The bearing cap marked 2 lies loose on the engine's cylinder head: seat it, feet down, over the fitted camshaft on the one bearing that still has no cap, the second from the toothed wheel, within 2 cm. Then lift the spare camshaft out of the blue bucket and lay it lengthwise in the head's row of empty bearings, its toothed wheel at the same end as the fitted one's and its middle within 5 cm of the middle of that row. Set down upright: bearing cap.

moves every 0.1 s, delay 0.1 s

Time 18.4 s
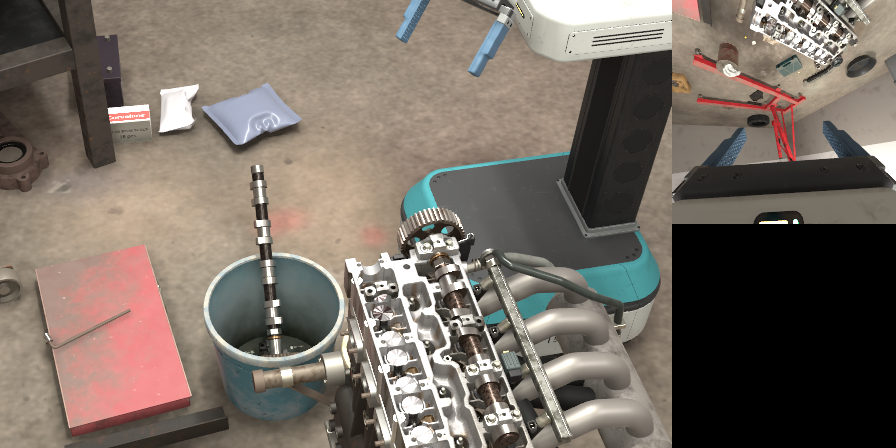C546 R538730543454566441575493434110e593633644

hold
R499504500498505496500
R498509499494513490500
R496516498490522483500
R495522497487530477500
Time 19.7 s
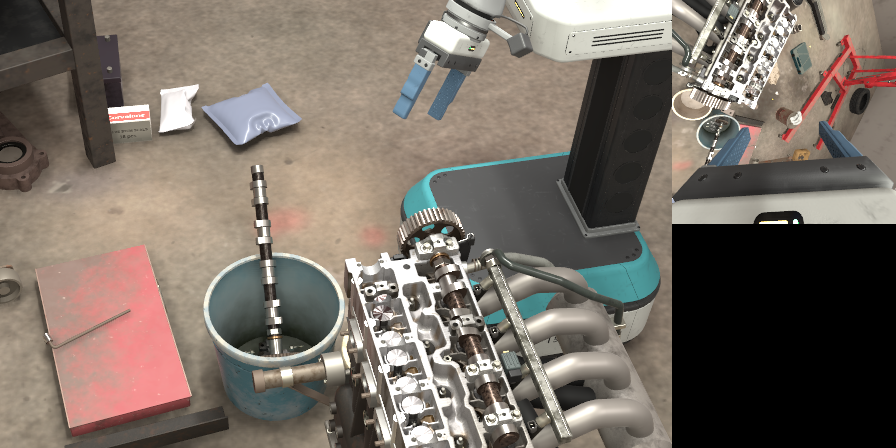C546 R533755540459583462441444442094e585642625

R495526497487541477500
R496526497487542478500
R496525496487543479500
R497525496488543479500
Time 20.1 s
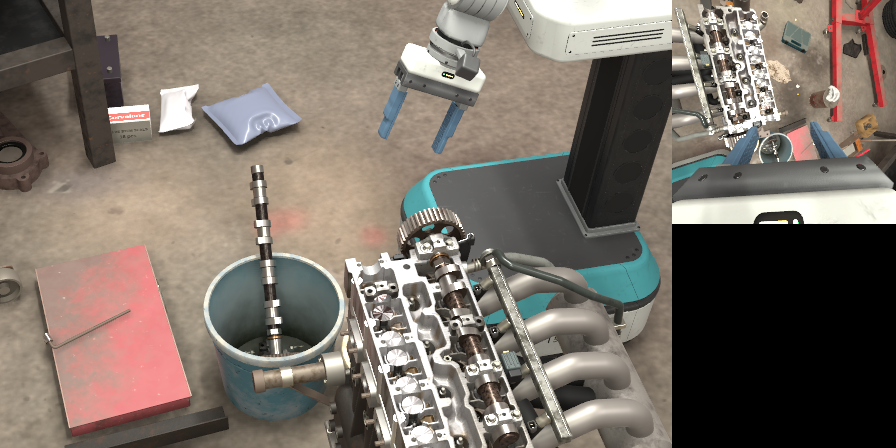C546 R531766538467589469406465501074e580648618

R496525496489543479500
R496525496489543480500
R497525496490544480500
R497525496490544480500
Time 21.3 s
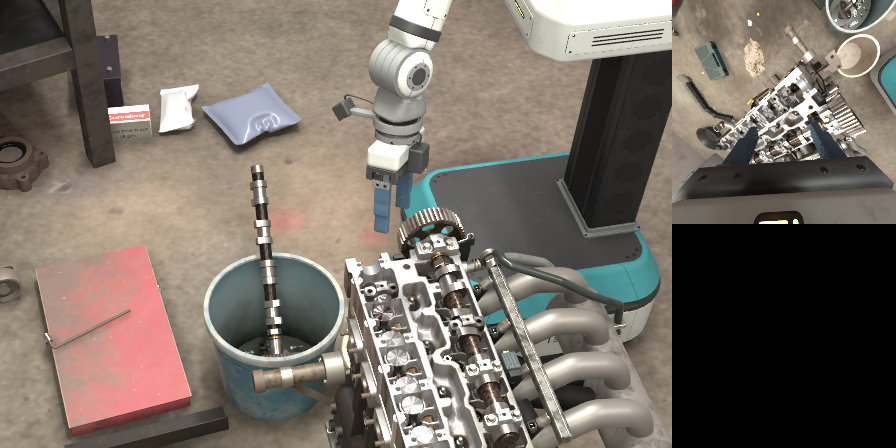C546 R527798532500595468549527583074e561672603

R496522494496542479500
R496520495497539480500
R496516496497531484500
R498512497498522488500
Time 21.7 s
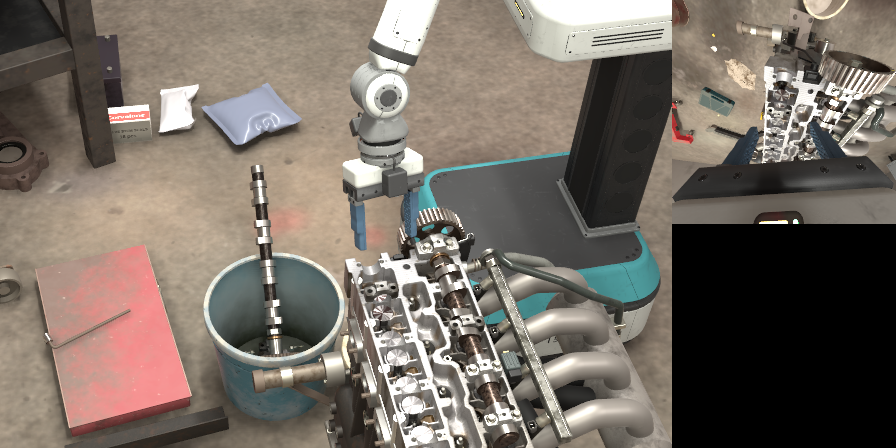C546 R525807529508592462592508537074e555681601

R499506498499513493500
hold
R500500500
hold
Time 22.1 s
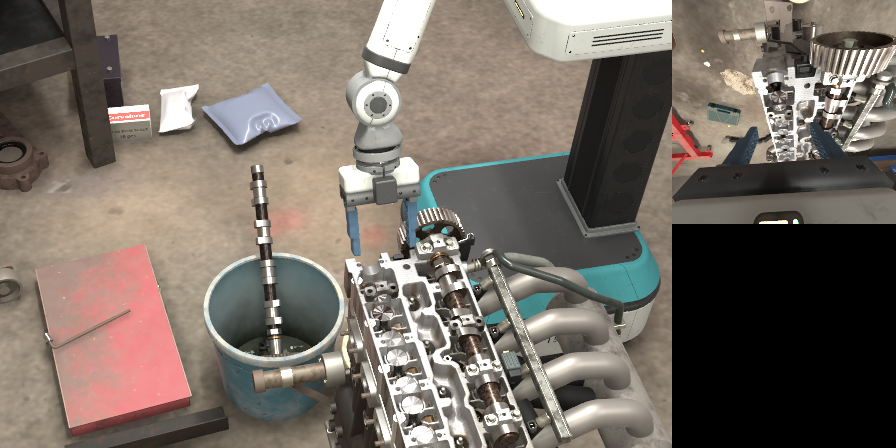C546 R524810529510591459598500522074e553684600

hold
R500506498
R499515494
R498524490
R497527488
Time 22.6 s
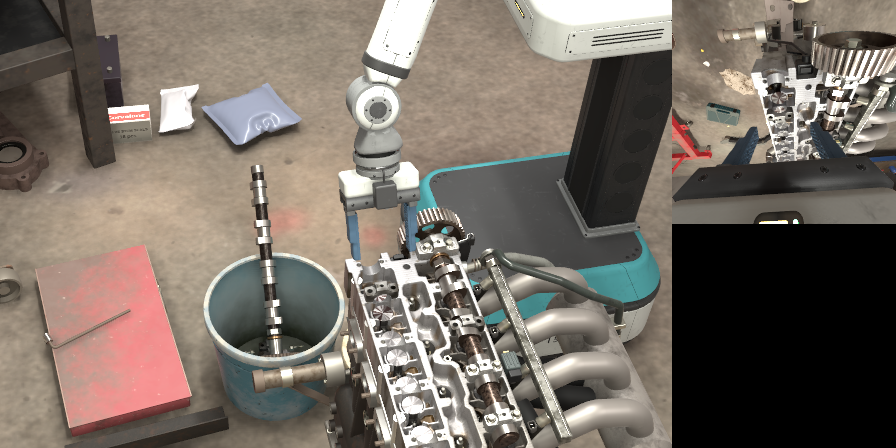C546 R524813528510591459597500522074e552687599

R499525490
R500520492
R500515494
R501513495
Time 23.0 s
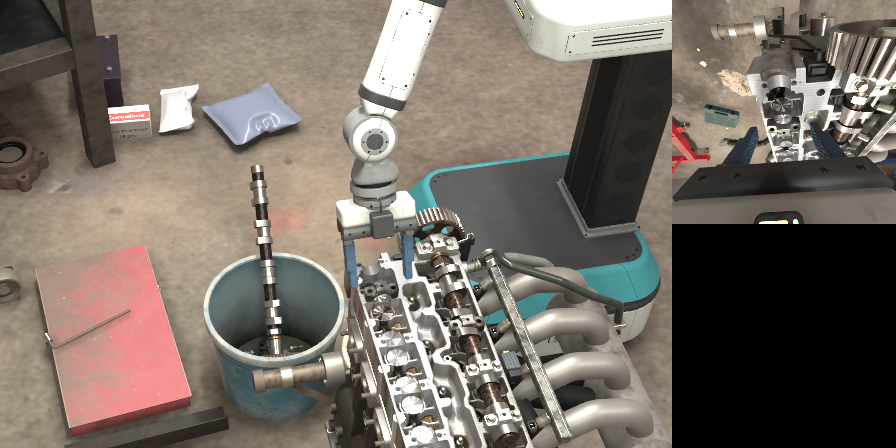C546 R524823523510591459597500522074e551697595

R501510497
hold
hold
R500499500499500500460
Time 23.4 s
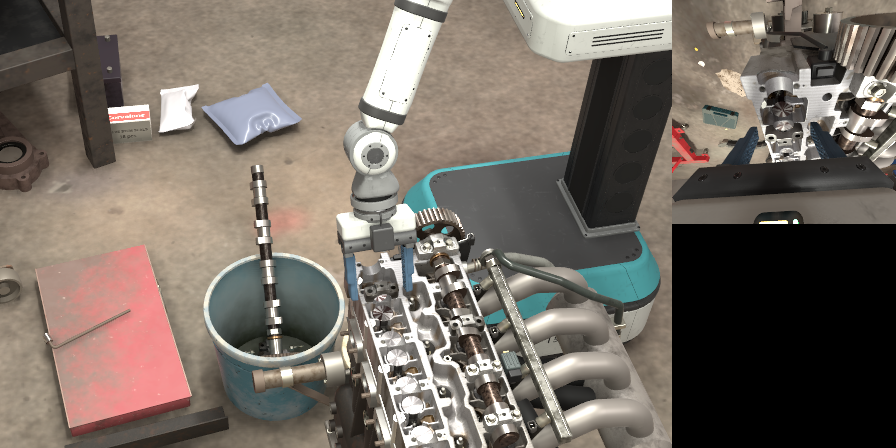C546 R524827522510591459597500522074e551701593

R500500500500500500460
R500500500500500500460
R500500500500500500460
R500500500500500500460
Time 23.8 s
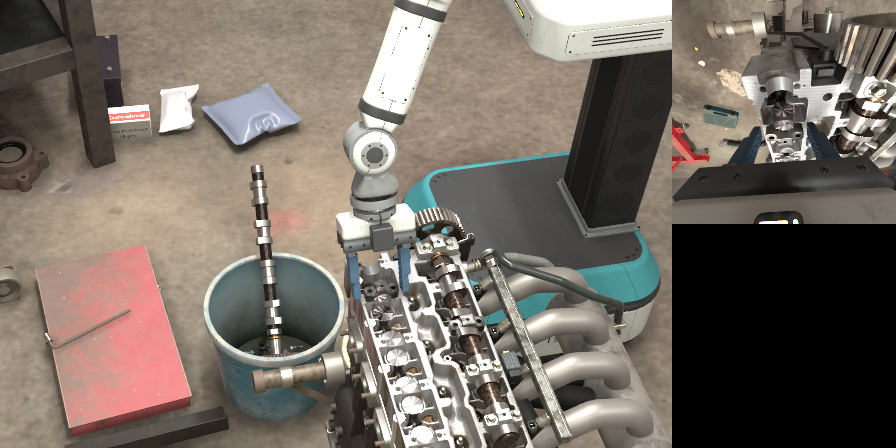C546 R524827522510591459597500523060e551701593

R500500500500500500460
R500500500500500500490
R500500500500500500490
R500500500500500500490
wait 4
R501487500
R504474501
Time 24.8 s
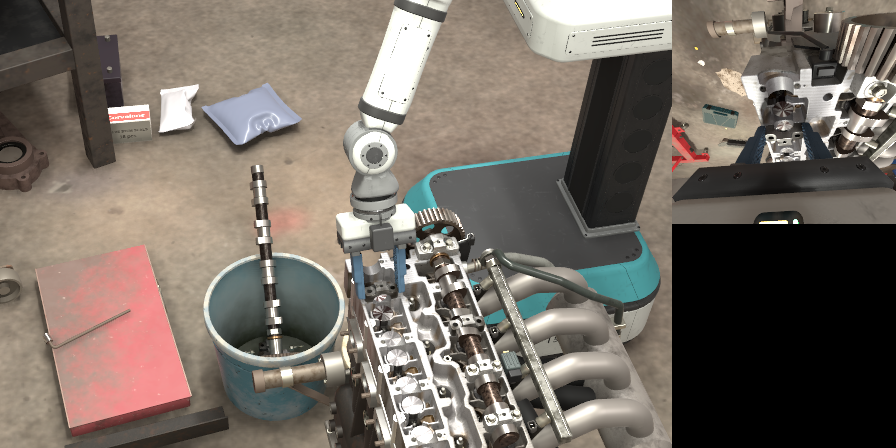C546 R524827522510591459597500523051e551701593

R518469504
R533474506
R544485508500501500500
R547495509
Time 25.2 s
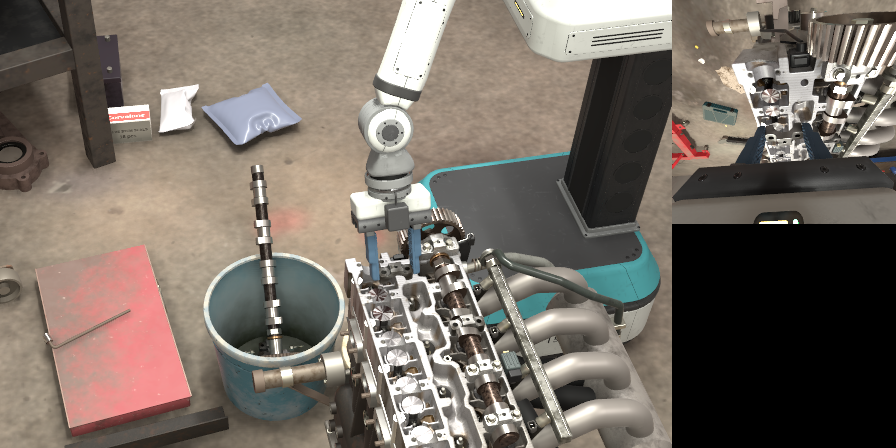C546 R533815524509591458597500522051e558687595

R542505508
R532511506
R519516504
R508516502
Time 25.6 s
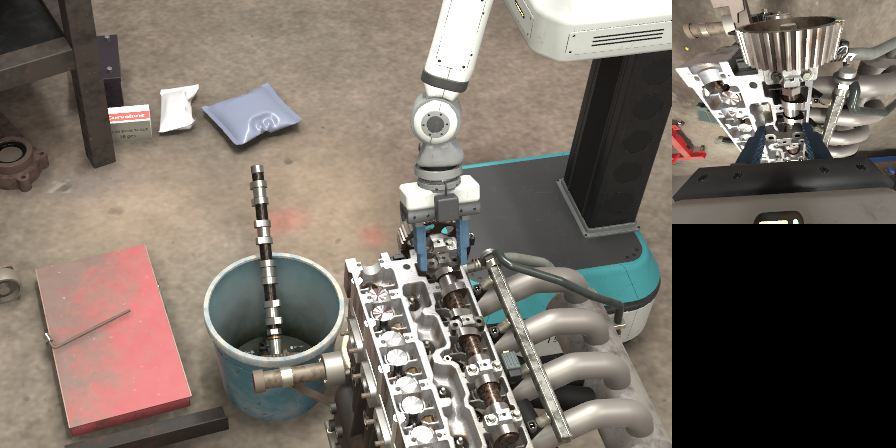C546 R548817527509591459598500522051e564684593

R502510501
R501504500
hold
hold
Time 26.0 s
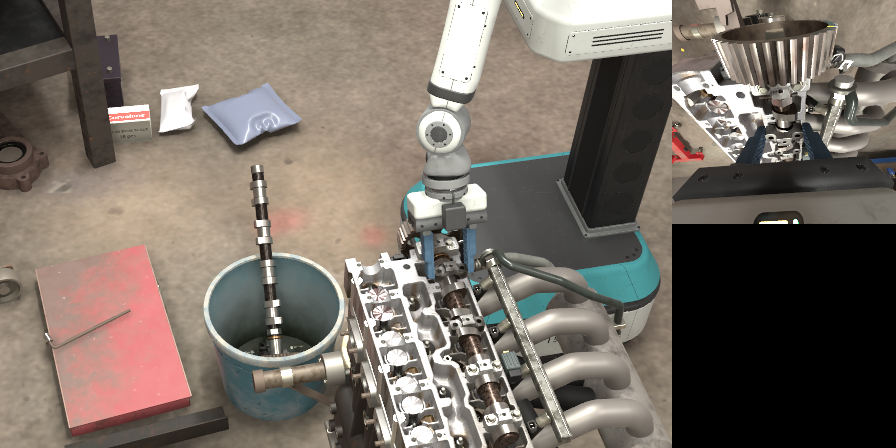C546 R551822528509591459598500522051e565687591

hold
R500502500
R500504500
R500505500
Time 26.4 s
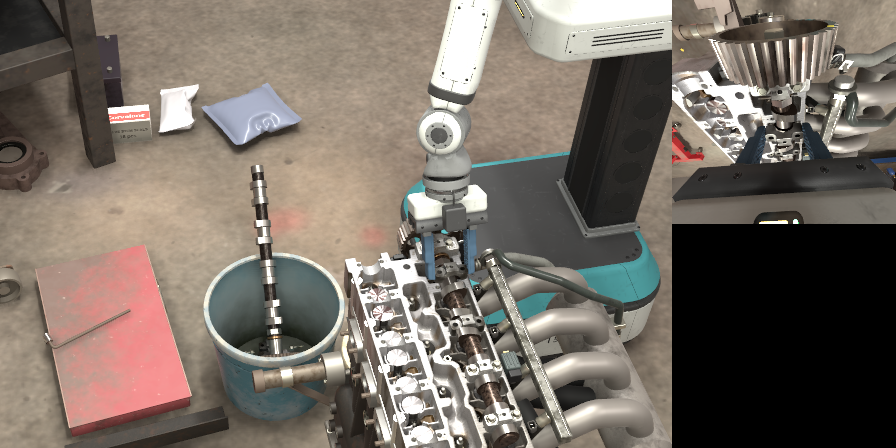C546 R551823528509591459598500522051e565687591

R500505500
R501505500
R500506500
R500506500
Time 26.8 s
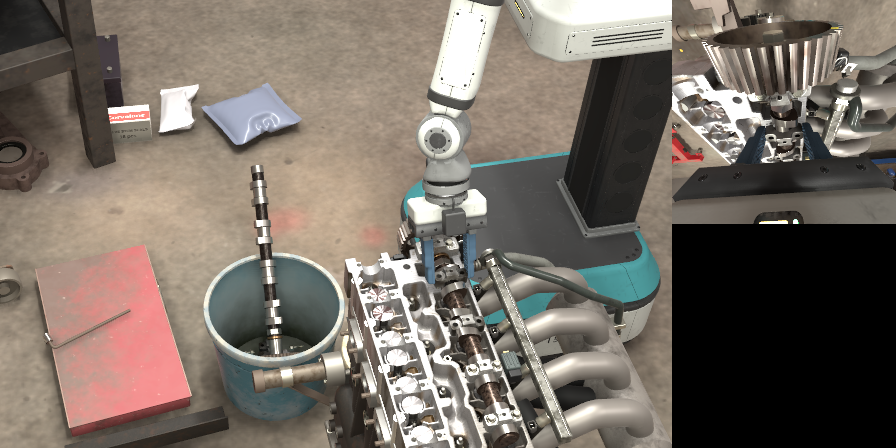C546 R551825528509591459598500522051e564689590

R500506500
hold
hold
hold
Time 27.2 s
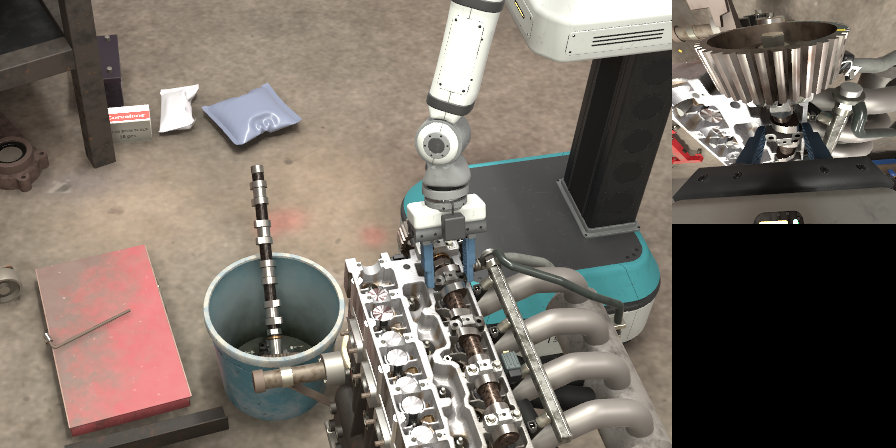C546 R551827528509591459598500522051e564691590

hold
R500500500500500500515
hold
hold
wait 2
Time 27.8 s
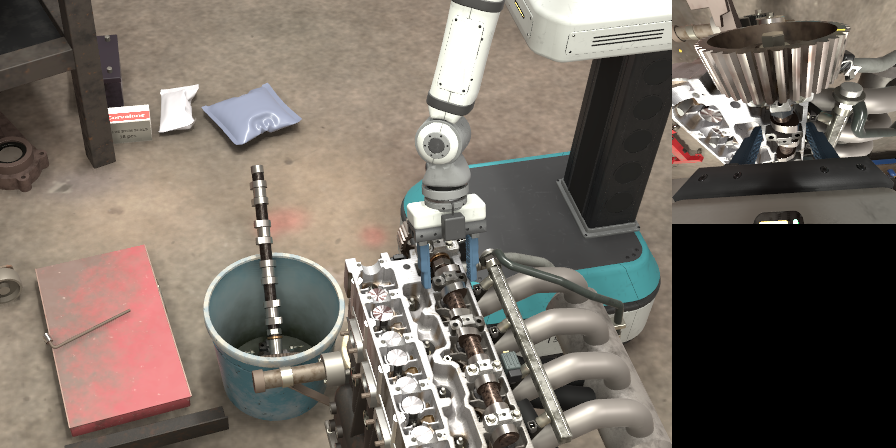C546 R551827528509591459598500522066e564691590

hold
R500498500
R500487502
R499473504
R492459510501500500500
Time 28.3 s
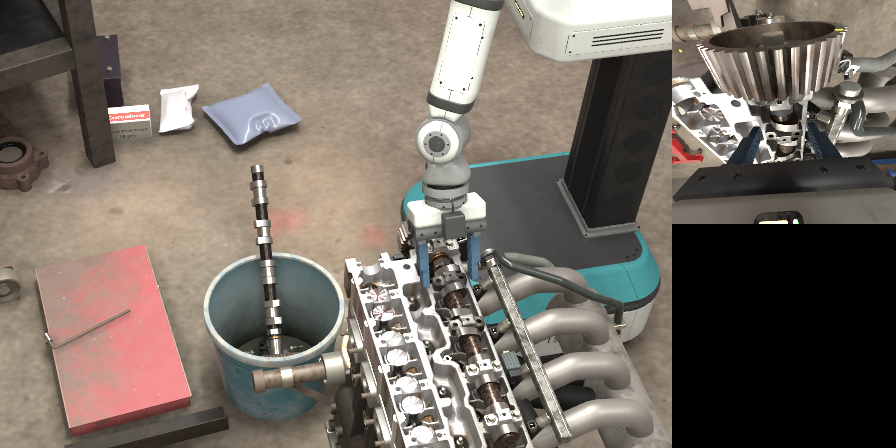C546 R551825528509591459598500522066e564690590

R483454518502500501500
R469464529504500501500
R458480537506500501500
R451492541507501501500
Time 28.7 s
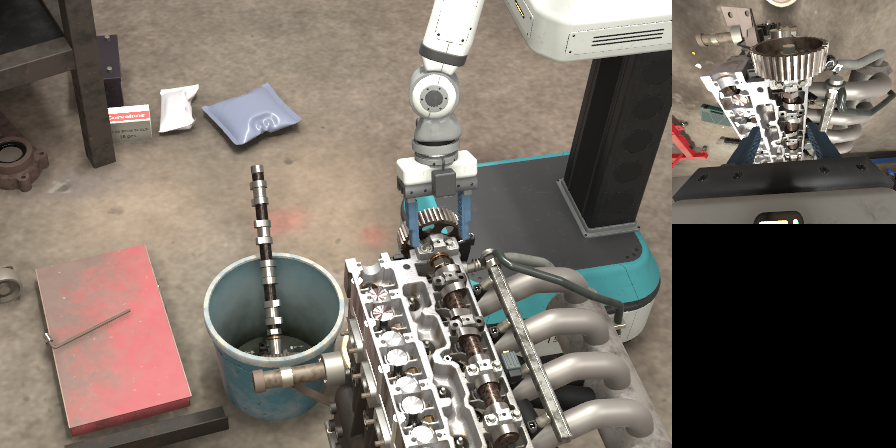C546 R543808535508592461598501522066e563675599

R449496542507501502500
R449498543507500502500
R449500543508500502500
R451505545509500502500
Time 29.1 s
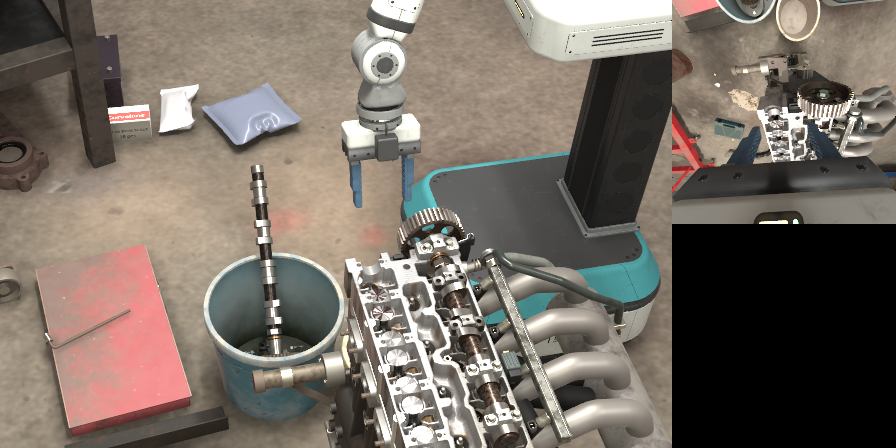C546 R519806554505596471598501521066e549673611

R453511546510500503490
R457520548512501503500
R461527548514501504500
R467536547515501504500
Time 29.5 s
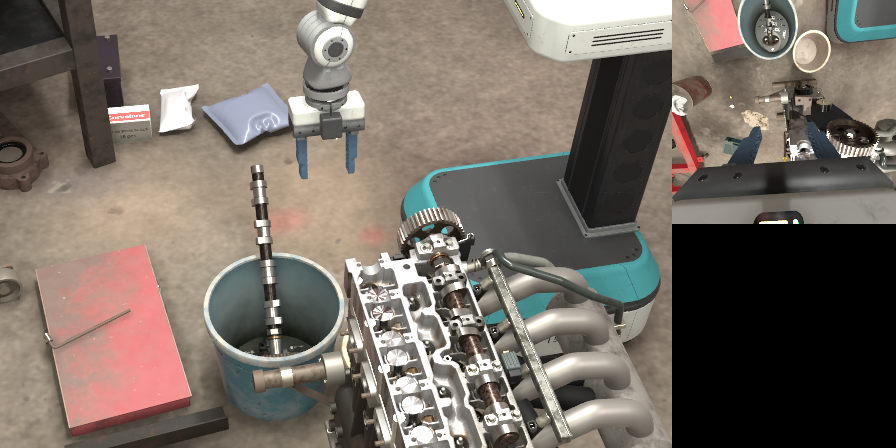C546 R501810571502599483598502521060e541677616

R473542545516500505500
R480548543517500505500
R485552540518501505500
R489555538518501505500
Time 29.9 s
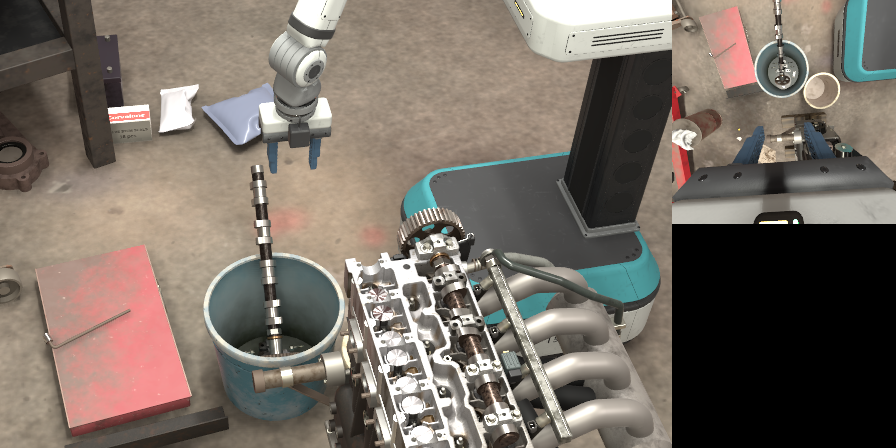C546 R488827590495600506598504521056e531691617

R491555537517500505500
R492555536517500505500
R493555536517500505500
R493554535517500505500
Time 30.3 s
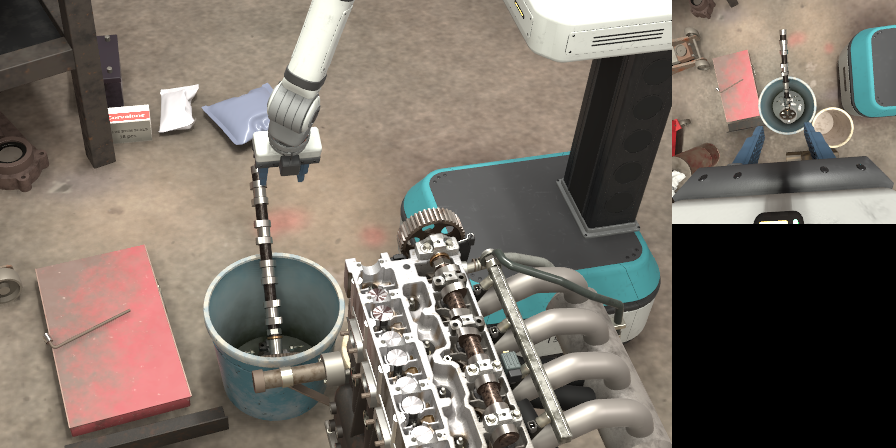C546 R482853607487594533598506521056e525720614

R494551533516500505500
R495542527513501504500
R497531519510500503500
R499517510
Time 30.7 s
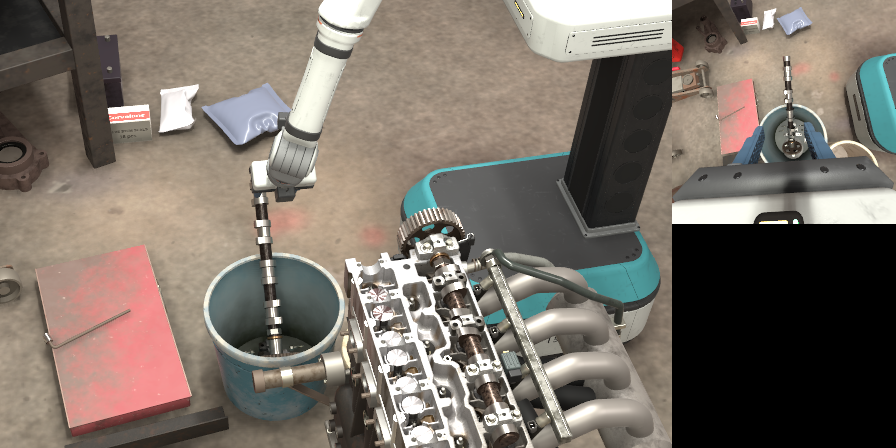C546 R479870619483585550597508521056e525739615

R501506503502500501500
R500500500
hold
hold
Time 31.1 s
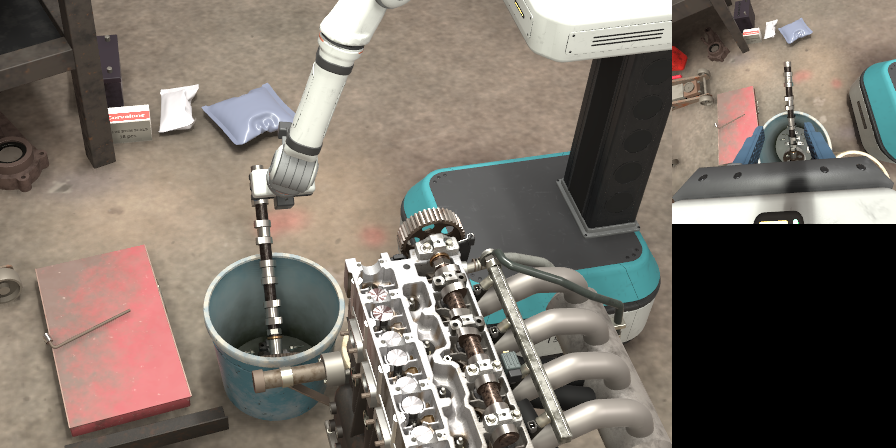C546 R478875622481582554597508521056e525745615

R500502500
R500506500e500506500
R501512500e500511500
R501516500e500516500
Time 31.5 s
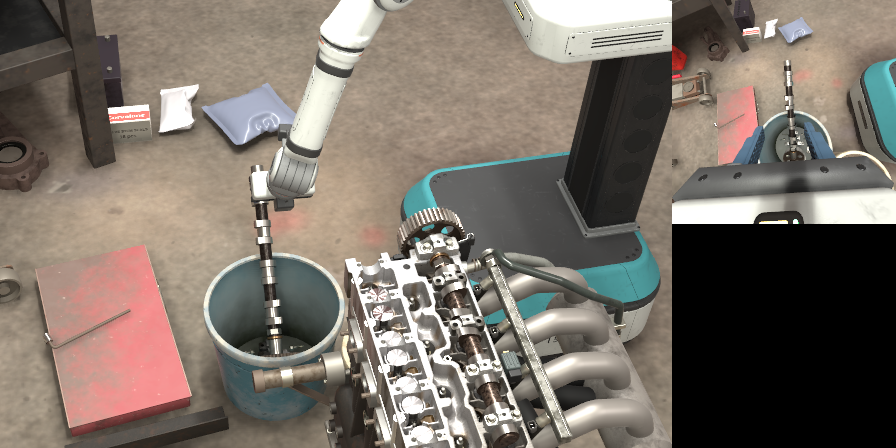C546 R479878622481582554597508521056e525748615

R500520500e501520500
R500524500e501525501
R500523500e501523500
R499520500e500521500
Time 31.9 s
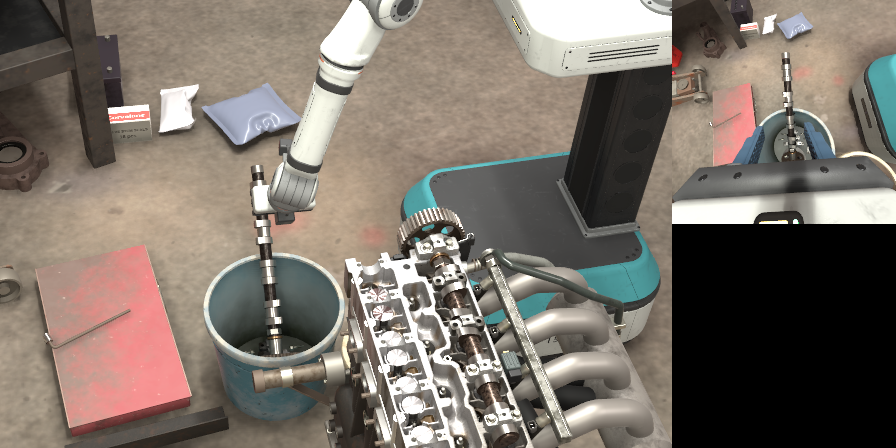C546 R479886622481582554597508521056e526755616

R500518500e500518500
R500517500e500517500
R500517500e500517500
R500518500e500518500
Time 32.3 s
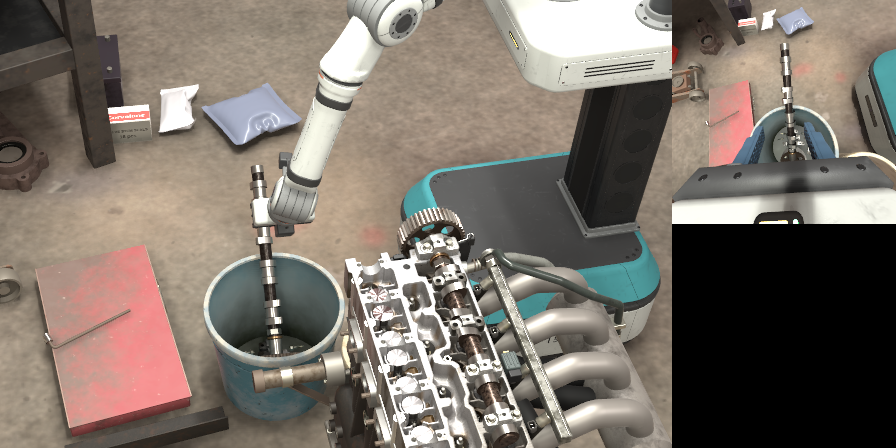C546 R479894622481582554597508521056e526763616

R500518500e500518500
R500518500e500518500
R500519500e500519500
R500519500e500519500
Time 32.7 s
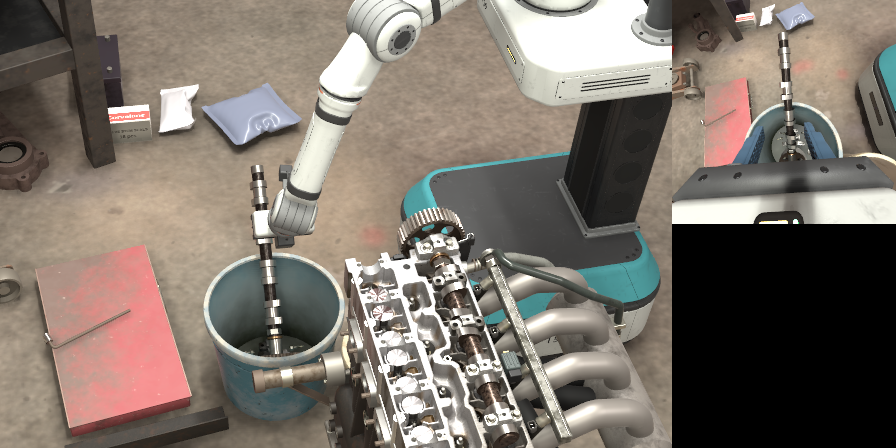C546 R479902622481582554597508521056e526771616

R500519500e500518500
R500520500e500520500
R500520500e500520500
R500520500e500520500
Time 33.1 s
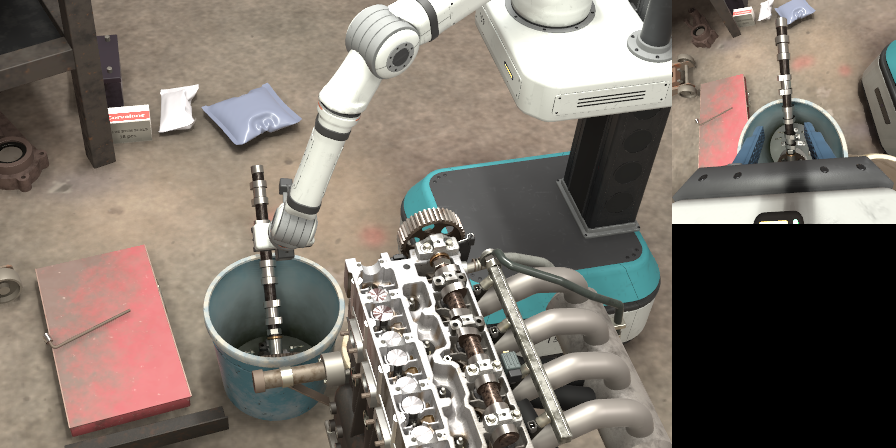C546 R479911622481582554597508521056e526780616

R500521500e500521500
R500523500e500523500
R500523500e500523500
R500522500e500522500
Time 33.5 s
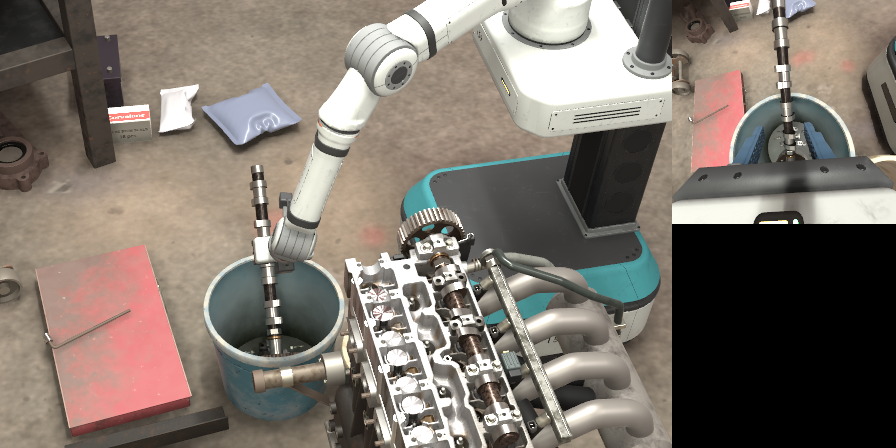C546 R478920622481582554597508521056e526789616

R500521500e500521500
R500520500e500520500
R500521500e500520500
R500519500e500519499
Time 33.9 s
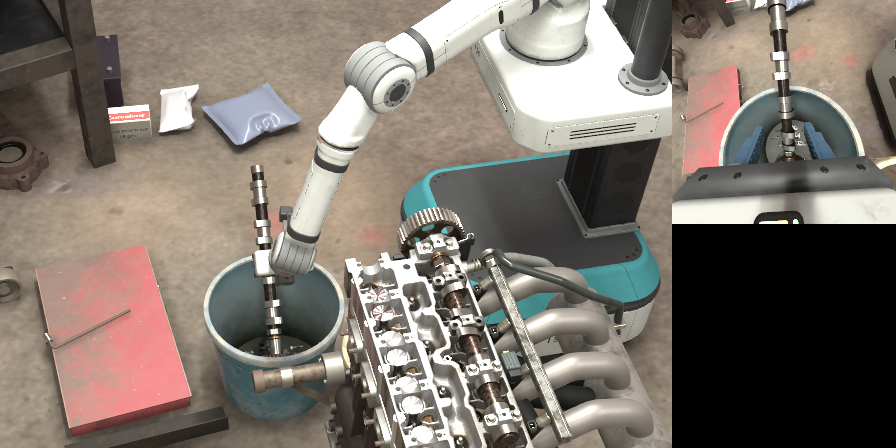C546 R479929622481582554597508521056e526798616

R500515500e499514499
R500509500
R501505500
hold
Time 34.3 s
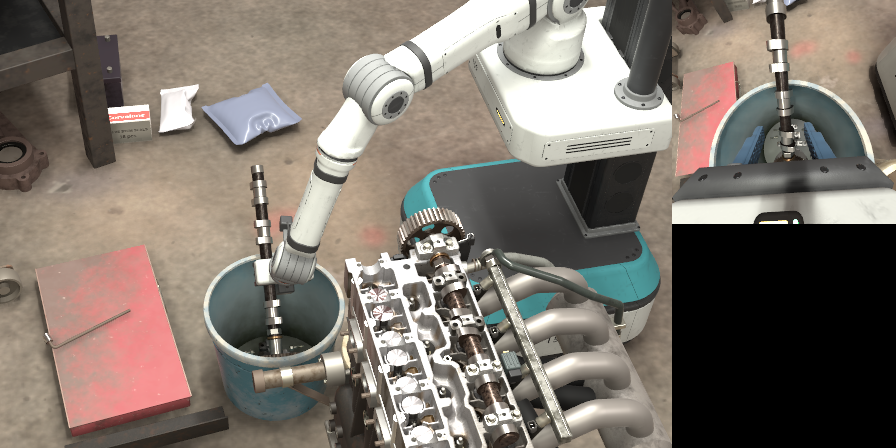C546 R478934622481582554597508521056e525804615

hold
hold
hold
R499511503
R498522506
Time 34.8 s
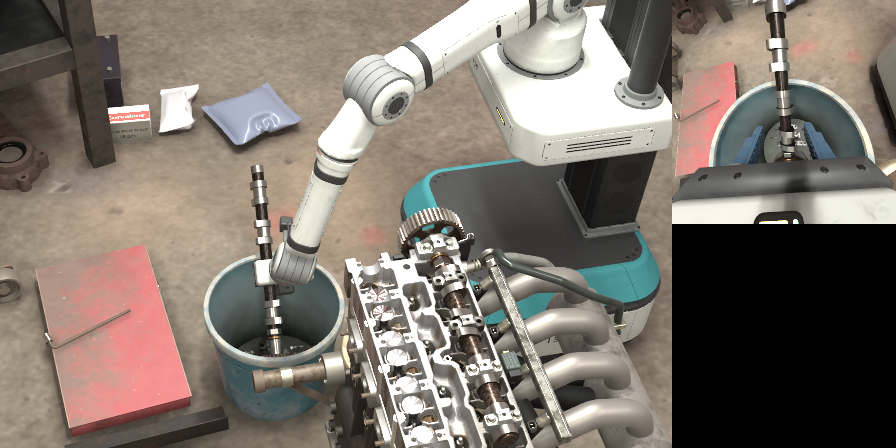C546 R479935622481582554597508521056e525805615

R497530509
R496531510
R496529511
R496524511
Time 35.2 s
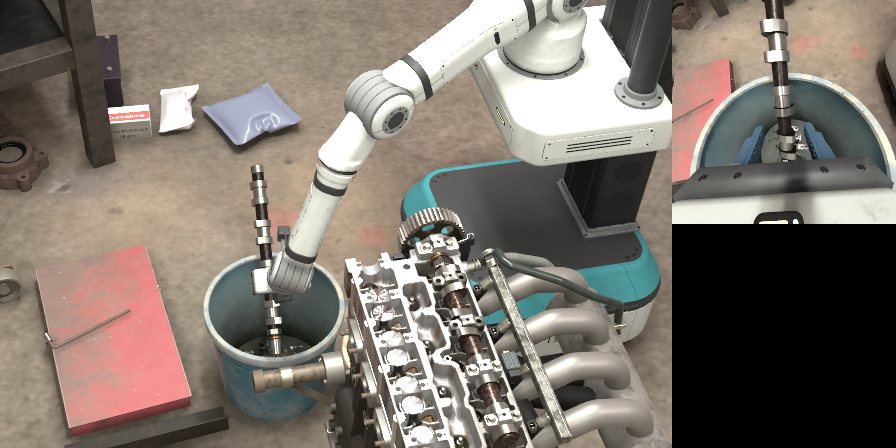C546 R477946625481582555597508521056e527818619

R496521511
R497519511
R497517510
R497513508
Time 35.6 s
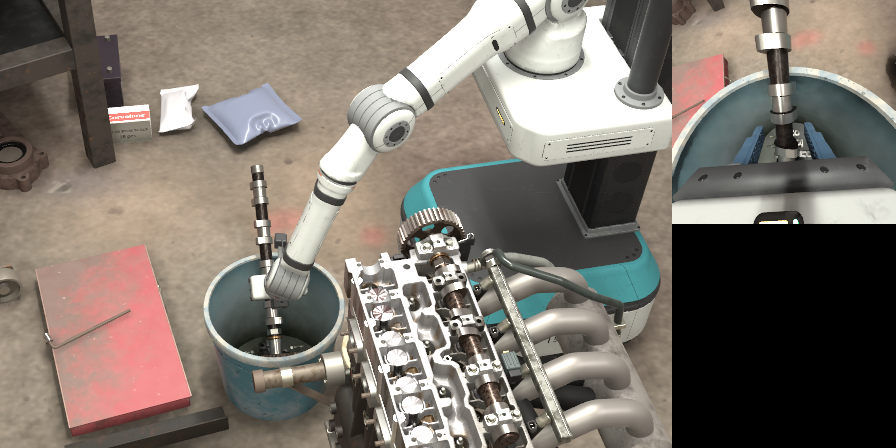C546 R476955630481582555597508521056e528829624

R499508505
hold
R499500500500501500500
R499499500500501500460
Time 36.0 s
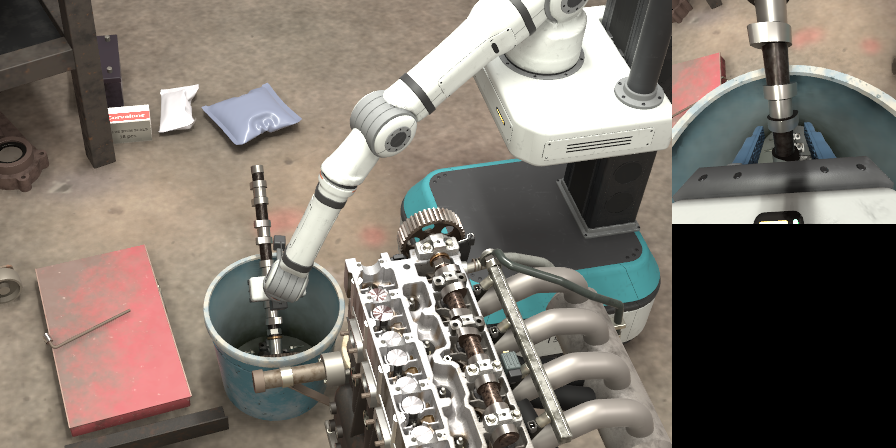C546 R475959632481582554597508521056e530834627

R500500500500500500460
R501500500500500500460
R501500500500500500460
R500499500500500500464
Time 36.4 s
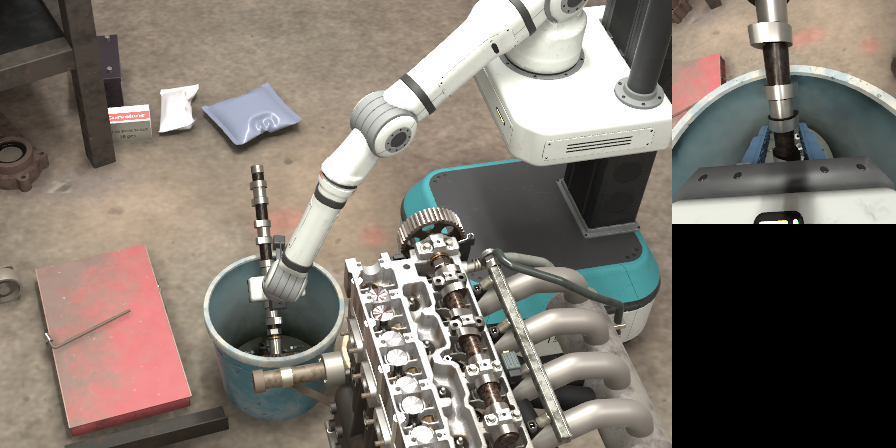C546 R475959632482582555598508521036e530834627

hold
hold
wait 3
R500496501
R500491501
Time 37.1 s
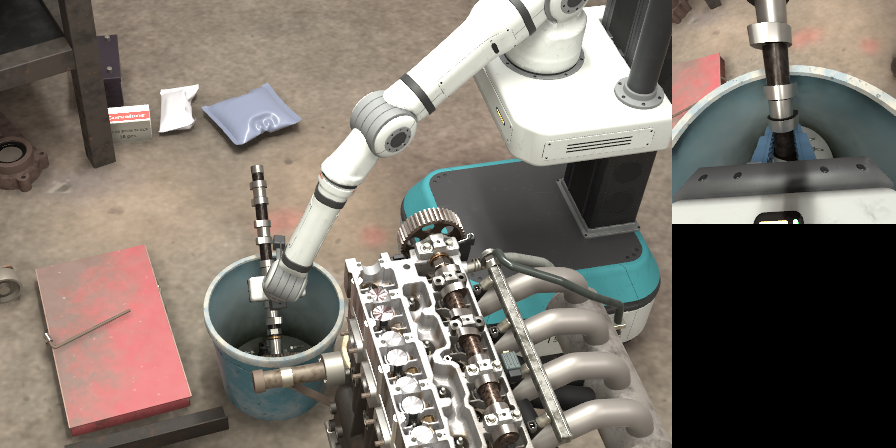C546 R475959632482582555598508521025e530834627

R501487502
R500483502
R500481500
R500480500
